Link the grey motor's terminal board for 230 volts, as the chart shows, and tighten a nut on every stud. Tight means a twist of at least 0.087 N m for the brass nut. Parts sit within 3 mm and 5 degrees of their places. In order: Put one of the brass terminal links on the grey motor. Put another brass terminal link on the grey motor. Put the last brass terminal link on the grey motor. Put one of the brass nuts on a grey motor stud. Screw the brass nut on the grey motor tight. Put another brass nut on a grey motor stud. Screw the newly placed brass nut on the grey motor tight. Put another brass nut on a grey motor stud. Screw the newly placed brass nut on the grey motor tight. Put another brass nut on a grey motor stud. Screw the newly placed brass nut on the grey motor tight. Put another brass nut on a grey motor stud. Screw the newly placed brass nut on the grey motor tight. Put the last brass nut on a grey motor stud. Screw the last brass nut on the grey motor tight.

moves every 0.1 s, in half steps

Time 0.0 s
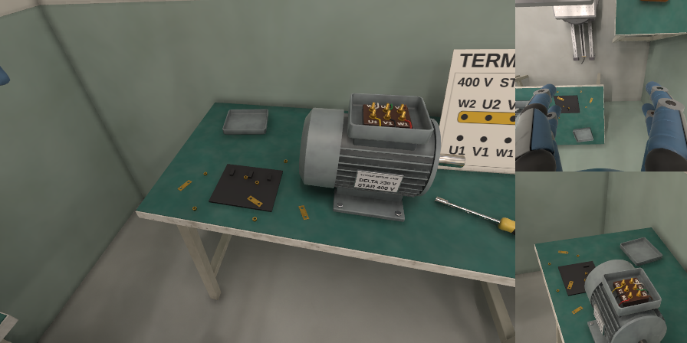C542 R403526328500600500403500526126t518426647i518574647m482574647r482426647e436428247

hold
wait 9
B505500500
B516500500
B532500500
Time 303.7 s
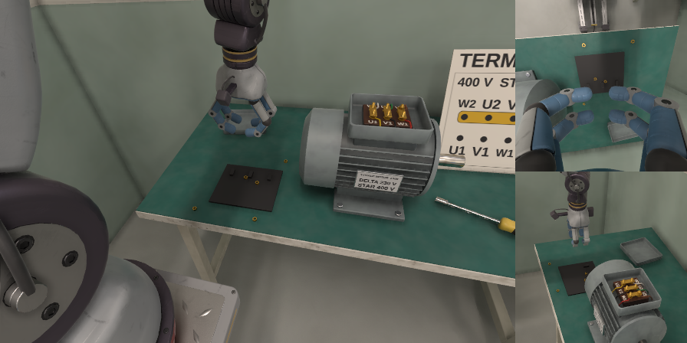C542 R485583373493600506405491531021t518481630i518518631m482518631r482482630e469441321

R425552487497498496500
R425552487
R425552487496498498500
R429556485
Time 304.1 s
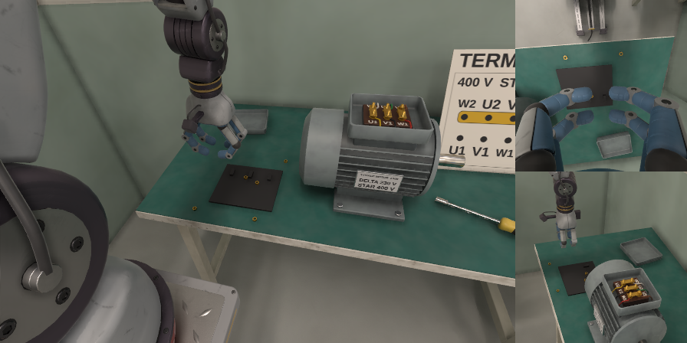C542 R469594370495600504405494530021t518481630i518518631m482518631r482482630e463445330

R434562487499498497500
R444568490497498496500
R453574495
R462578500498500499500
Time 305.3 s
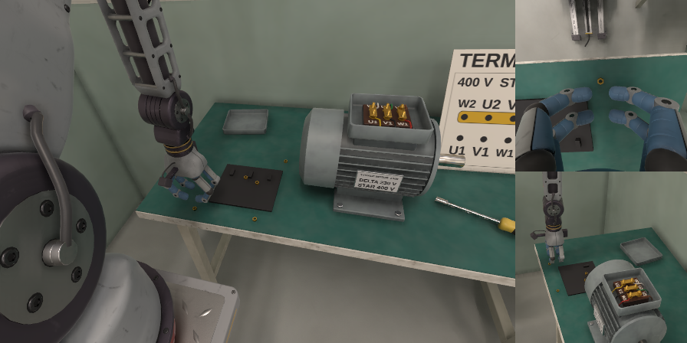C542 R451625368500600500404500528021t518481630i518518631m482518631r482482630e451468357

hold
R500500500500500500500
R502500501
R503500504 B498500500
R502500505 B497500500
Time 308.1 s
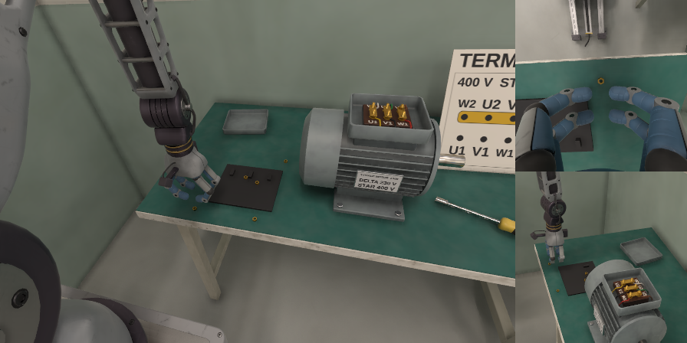C542 R451625368500600500404500528021t518481630i518518631m482518631r482482630e450470346

Re500500496
Re499500493
Re500500491
Re501502489
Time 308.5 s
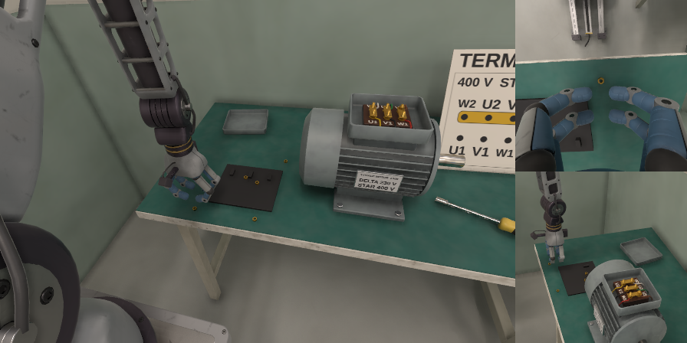C542 R451625368500600500404500528021t518481630i518518631m482518631r482482630e451470345

Re500502487
Re501502485
Re501504482
Re500504479
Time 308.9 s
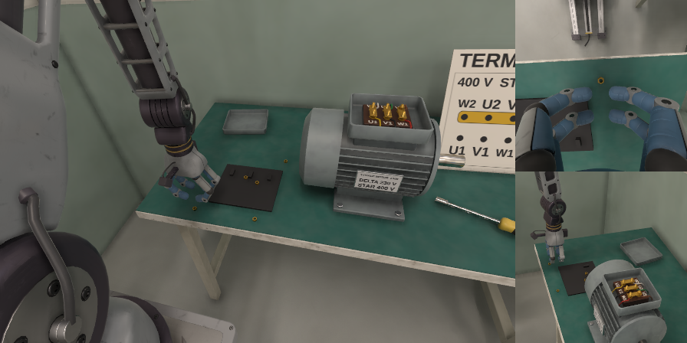C542 R451625368500600501404500528021t518481630i518518631m482518631r482482630e451471342

Re501506478
Re500506475
Re501508473
Re500510470
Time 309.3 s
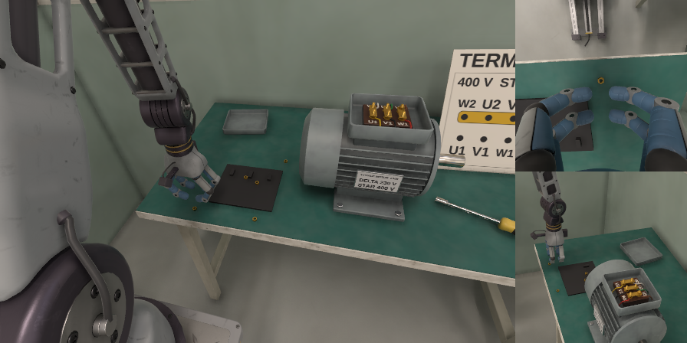C542 R451625368500600501404500528021t518481630i518518631m482518631r482482630e451473337

Re501512469
Re500512470
Re501512473
Re500512475
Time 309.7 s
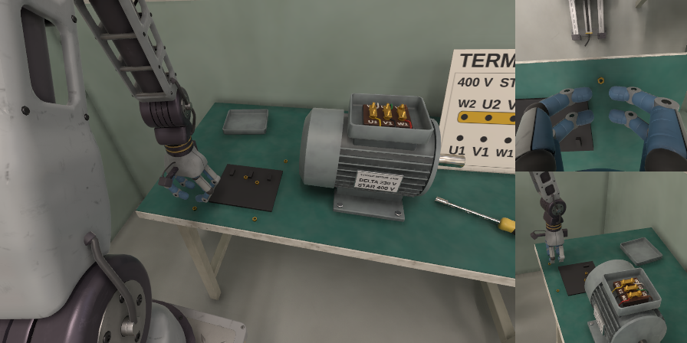C542 R451624368500600501404500528021t518481630i518518631m482518631r482482630e451475330

R500502500e501512478
Re500512479
Re500510484
hold
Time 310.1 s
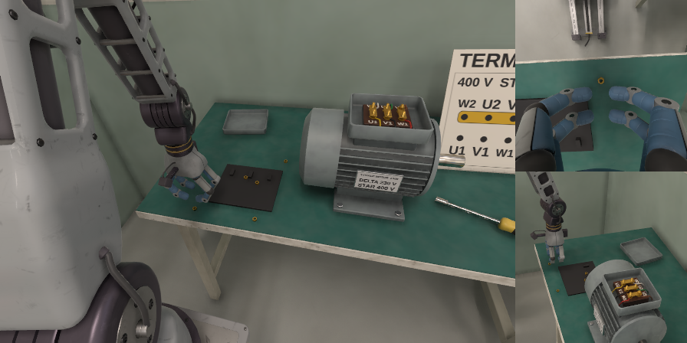C542 R451625368500600501404500528021t518481630i518518631m482518631r482482630e451477326

R500502500e501504494
hold
hold
hold
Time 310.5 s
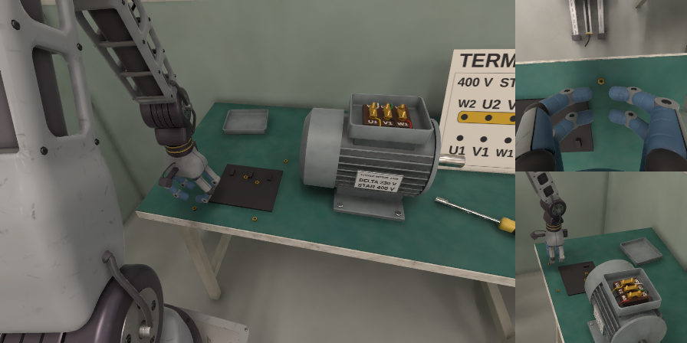C542 R451625368500600501404500528021t518481630i518518631m482518631r482482630e451478325

hold
hold
R498502499500492500500
R496502498500484500500
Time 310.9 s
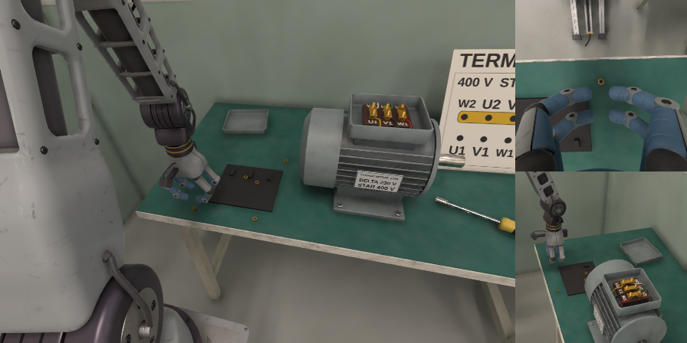C542 R451625368500600500403500525021t518481630i518518631m482518631r482482630e451478325

R496504500500476500500
R494504499500470500500
R494506499500466500500
R495506497500464500500
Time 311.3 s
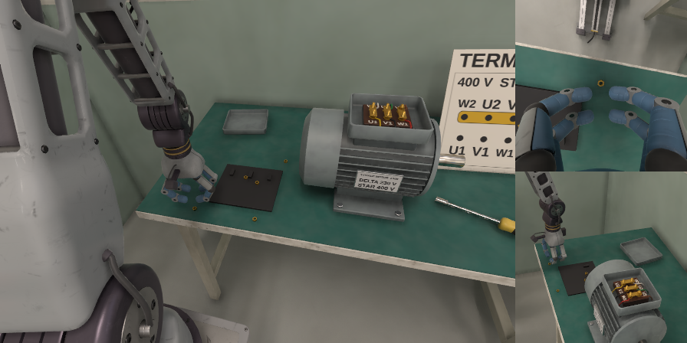C542 R450626368500600500400500502021t518481630i518518631m482518631r482482630e450478326

R495506497500464500500
R492504498500466500500
R492506498500466500500
R495506497500466500500
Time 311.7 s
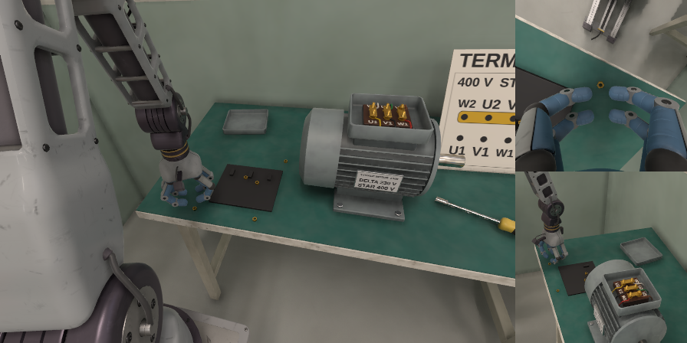C542 R448627367500600500403500476021t518481630i518518631m482518631r482482630e449479326

R495508497500466500500
R495508497500466500500
R495508497500464500500
R495506497500464500500
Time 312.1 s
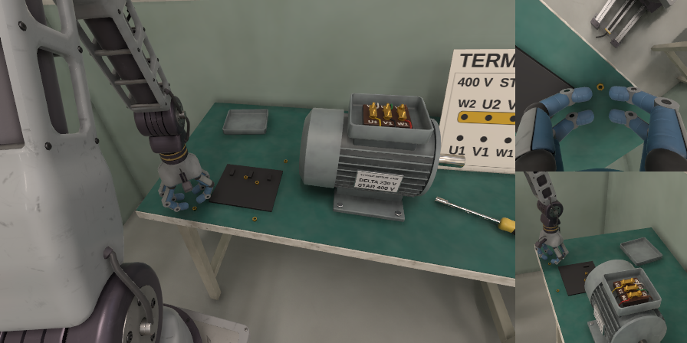C542 R447629367500600500413500451021t518481630i518518631m482518631r482482630e449479328

R495506497500466500500
R496506498500468500500
R496506498500472500500
R499506497500480500500
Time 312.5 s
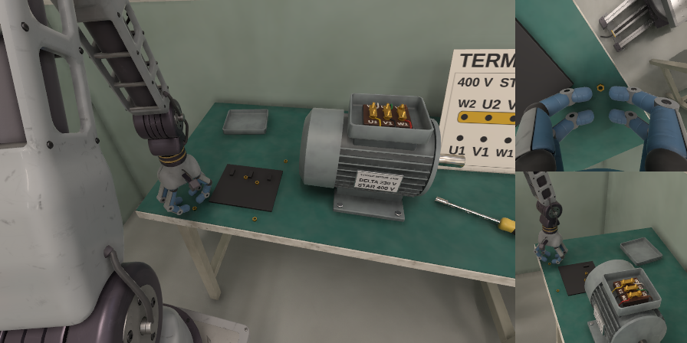C542 R446630366500600500426500433021t518481630i518518631m482518631r482482630e448480329

R499504497500490500500
hold
hold
hold
R499506502t500503500i500497500m500497500r500503500
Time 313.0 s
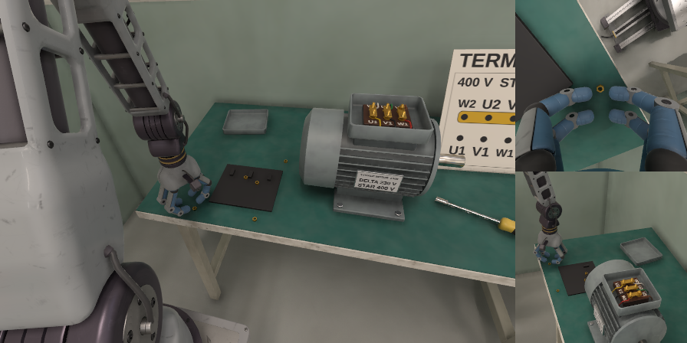C542 R446630366500600500427500431021t518481630i518518631m482518631r482482630e448480329

R499512502t500504499i500495498m500494498r500505498
R499514502500498500500t500502500i500499500m500499500r500501500
R500510500t500501500i500497499m500497499r500502500
R500506500t500505498i500492496m500492496r500508497
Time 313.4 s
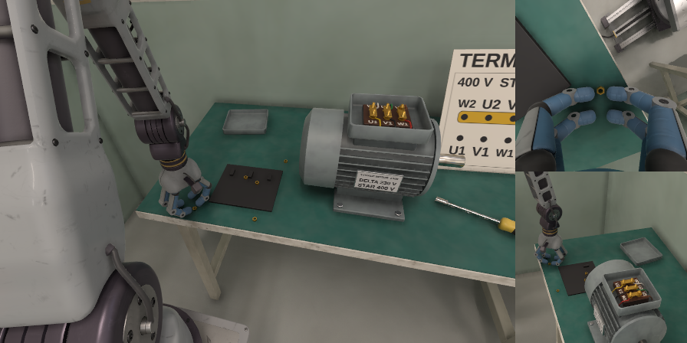C542 R446633366500600500428500431014t518485630i518515630m482515630r482485630e448482332

Rt500499500i500499500m500499500r500501500
Rt500499501i500502501m500502501r500498501
Ri500505503
hold
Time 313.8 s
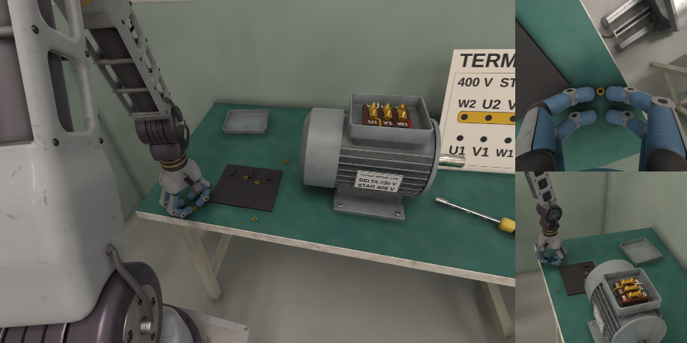C542 R446633366500600500428500431015t518485631i518515631m482515630r482485630e448482332

hold
R500502500
hold
R500502500
R500502500
hold
R500504500
hold
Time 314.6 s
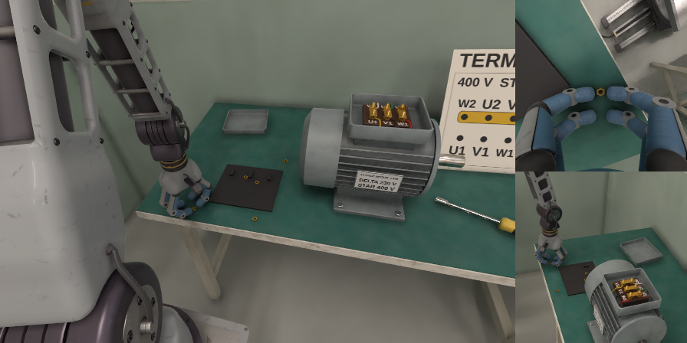C542 R446633366500600500428500431015t518485630i518515630m482515630r482484630e448482332

R500502500
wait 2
Rt500504500i500497500m500497500r500503500
Rt500506500i500495500m500496500r500505500
Rm500495500
Rt500504500i500495500m500495500r500505500
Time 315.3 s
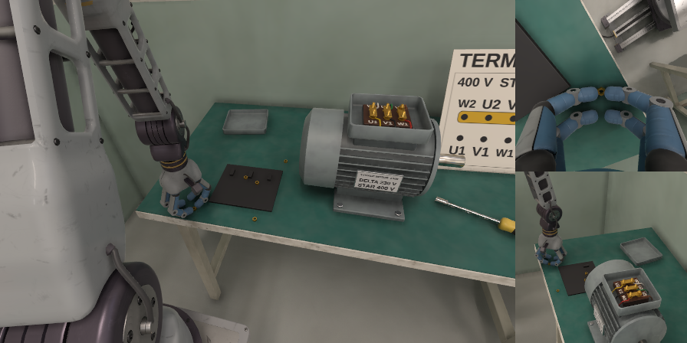C542 R446633366500600500428500431007t518489630i518512630m482511630r482488630e448482332

Rt500498500i500501500m500495500r500505500
Ri500501500m500495500r500505500
Rm500495500r500505500
Rt500501500i500498500m500499500r500501500
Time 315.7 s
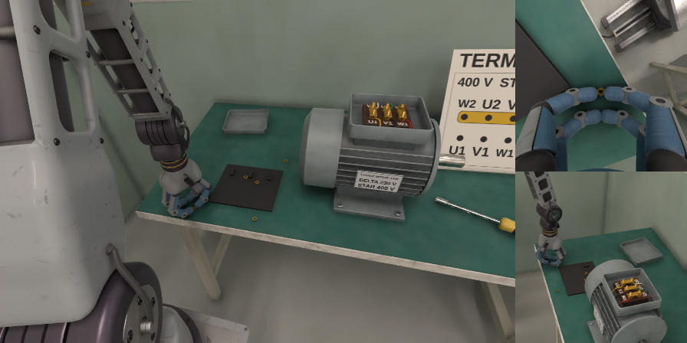C542 R446633366500600500428500431008t518488630i518512630m482507630r482493630e448482332

Rt500504499i500494498m500497498r500503498
Rm500496497r500504497
Rt500504498
Ri500495498r500504498
Rt500503499
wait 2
R500496500
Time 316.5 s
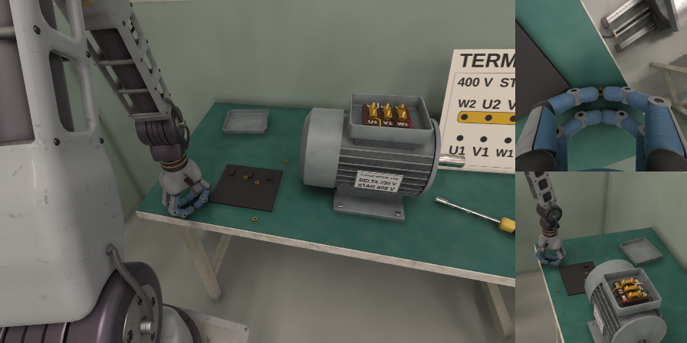C542 R446633366500600500428500431005t518490630i518511630m482506630r482494630e448482332

R500490500
R500486500
R498484499
R500482500
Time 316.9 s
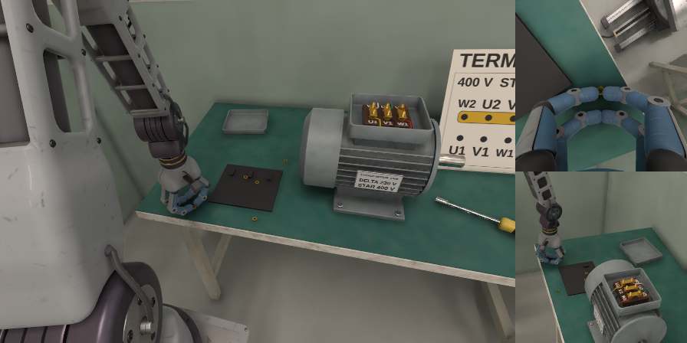C542 R446631366500600500428500431005t518490630i518510630m482506630r482494630e448481330

R502482501
R502484501
R500484500
R500490500
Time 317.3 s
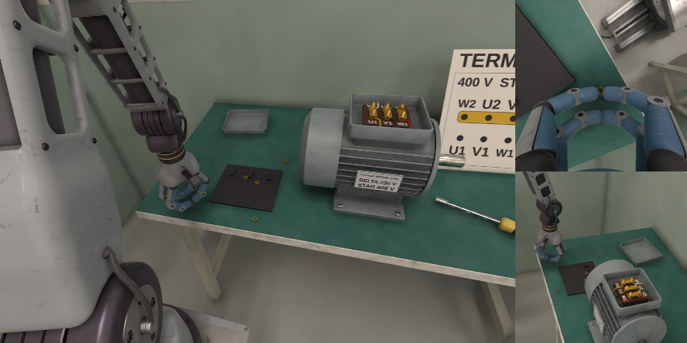C542 R446627366500600500428500431005t518490630i518510630m482506630r482494630e448479326

hold
hold
R500496500
R500492500
